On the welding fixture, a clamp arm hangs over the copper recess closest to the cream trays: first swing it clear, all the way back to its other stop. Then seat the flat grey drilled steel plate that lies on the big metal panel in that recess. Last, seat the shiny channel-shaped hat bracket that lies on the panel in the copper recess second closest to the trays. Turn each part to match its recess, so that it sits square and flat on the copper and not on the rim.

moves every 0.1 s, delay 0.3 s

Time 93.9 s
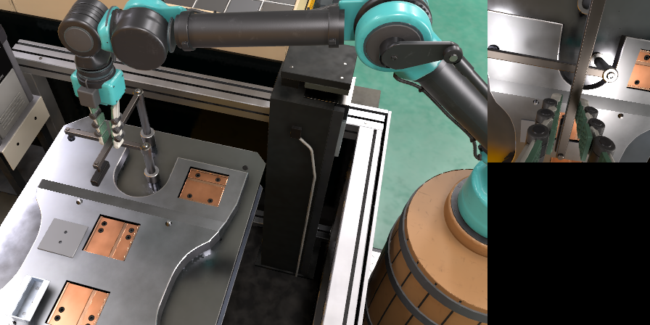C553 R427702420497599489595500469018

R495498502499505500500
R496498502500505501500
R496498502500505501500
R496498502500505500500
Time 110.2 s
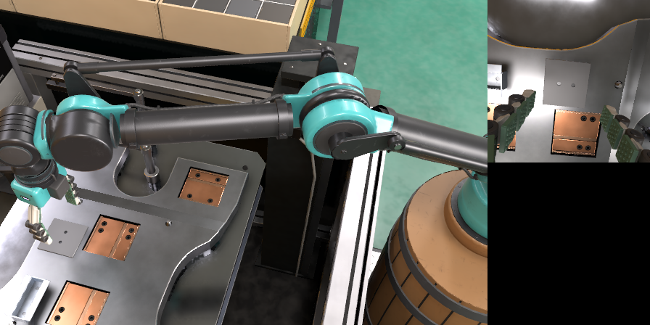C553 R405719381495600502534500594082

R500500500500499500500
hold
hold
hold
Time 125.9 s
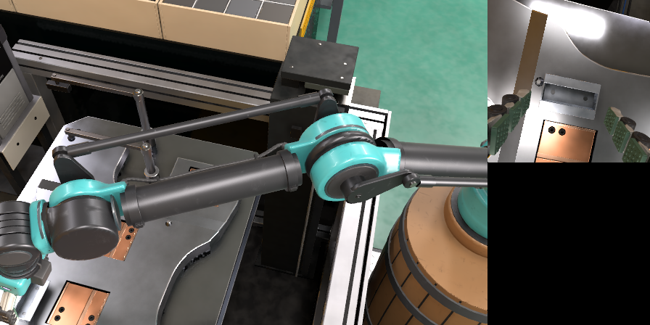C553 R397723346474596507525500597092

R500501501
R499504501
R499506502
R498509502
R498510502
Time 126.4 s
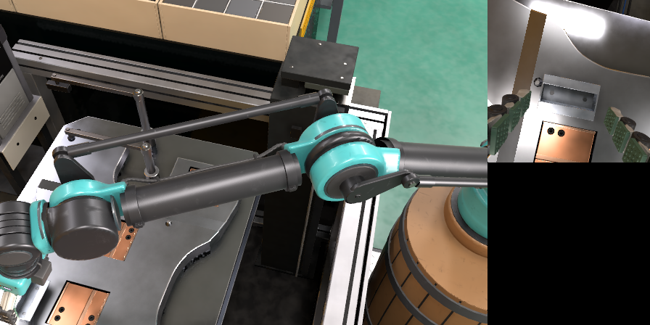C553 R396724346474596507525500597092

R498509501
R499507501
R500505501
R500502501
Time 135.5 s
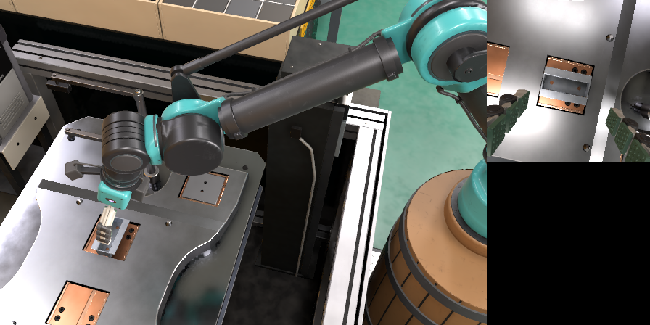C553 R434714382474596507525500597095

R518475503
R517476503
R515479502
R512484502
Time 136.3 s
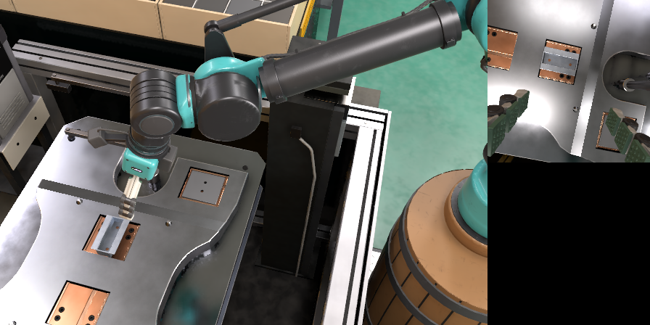C553 R448696384474596507525500597095

R501499500
hold
hold
hold
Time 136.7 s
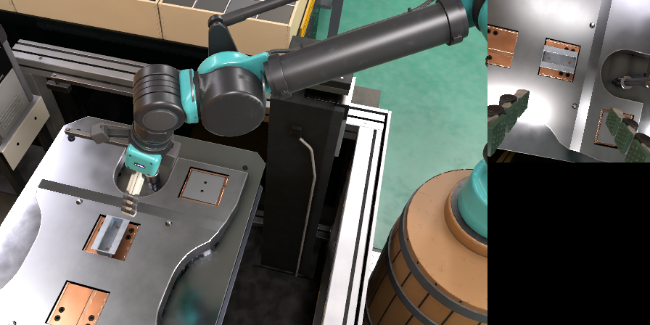C553 R449694384474596507525500597095

hold
hold
hold
hold
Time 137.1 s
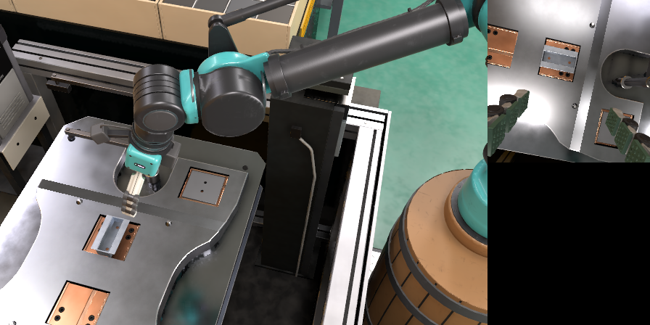C553 R449694384474596507525500597095

hold
hold
hold
hold
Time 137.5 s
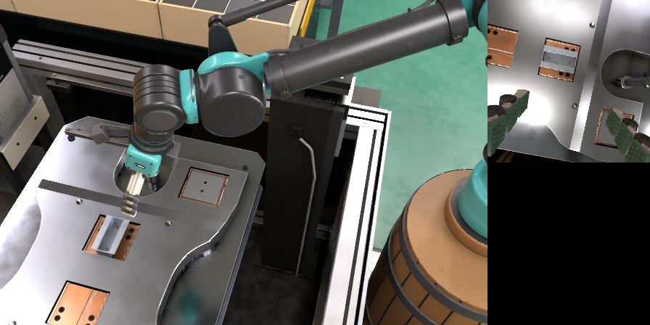C553 R449694384474596507525500597095

done
